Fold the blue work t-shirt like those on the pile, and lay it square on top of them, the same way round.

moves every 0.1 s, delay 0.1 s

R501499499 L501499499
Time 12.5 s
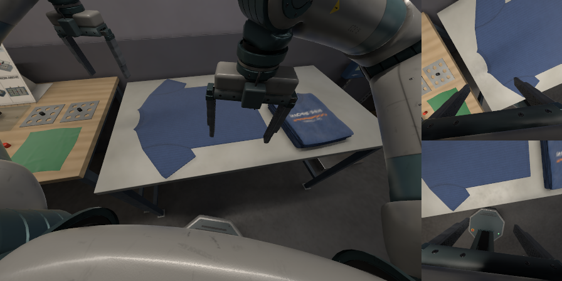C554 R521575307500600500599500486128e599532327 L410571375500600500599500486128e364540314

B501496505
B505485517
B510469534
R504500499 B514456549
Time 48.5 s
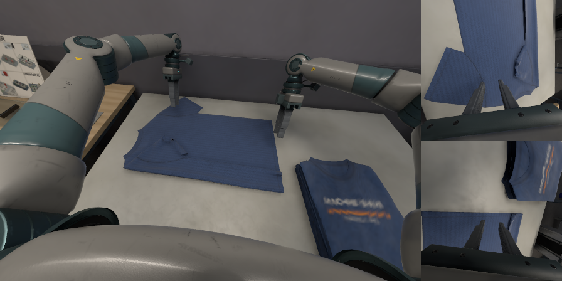C555 R577623350493589455487455412040e630552310 L456623398495590456488456411038e426547350

R505504540512500498500 L505505541513501499500
R505506538513500498500 L505508539513501499500
R504508536513500498500 L505509537513500498500
R504511534514500498500 L504511533512500498503
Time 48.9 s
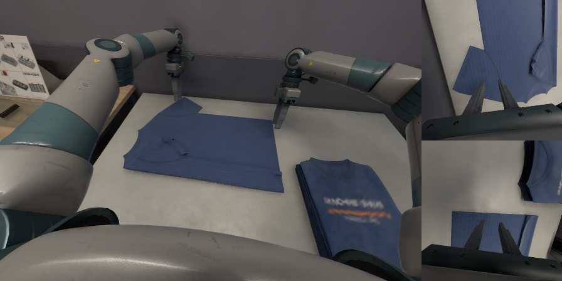C555 R579625363495595468486468406040e627551313 L458625412496595470487469406038e436550351

R504514531513500498500 L503513530513500498500
R504515526513500498500 L503515526512500499496
R503516524512500498500 L502515524509500500495
R504519521511500498500 L501516521507500500500
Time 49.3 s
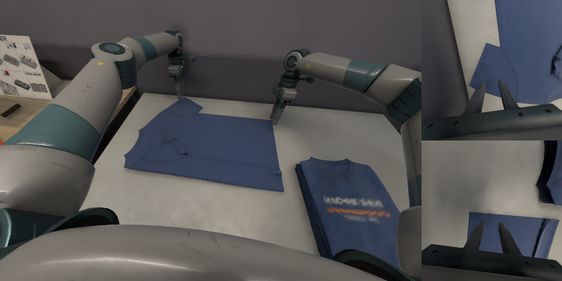C554 R580630375497599483486483402040e626553316 L457630427497600494491494401036e430551353

R500501501498500500500 L499505504499500500500 B500500500
R488494498 L583543475 B501501501
hold
B500500498
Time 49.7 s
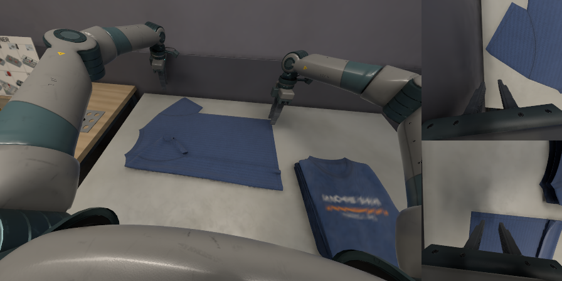C554 R580630375497598482486482403040e624553317 L412609444477593530508532406036e401536345

R494500503499500500500 L673588435454522479500 B500500500
hold
L643565432 B497499497
L616562441 B497498496
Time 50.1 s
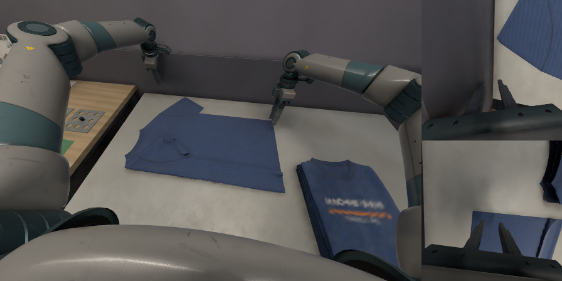C554 R580630374497598481486481403040e627553315 L431618439490596525501525403036e406539344

L606554447
L499497499500500500500 B500501501
L498497500500500500500
hold
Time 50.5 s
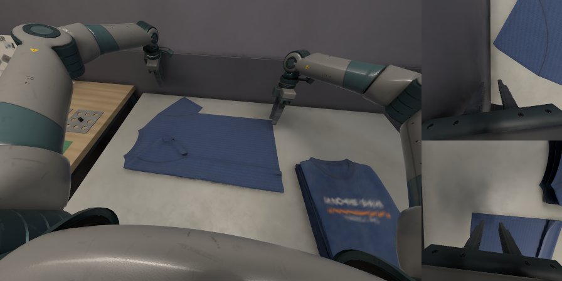C554 R580630373497598481486481403040e626553314 L431618438490596526501526403036e404539343

L498497497
hold
L499498495
L498498490
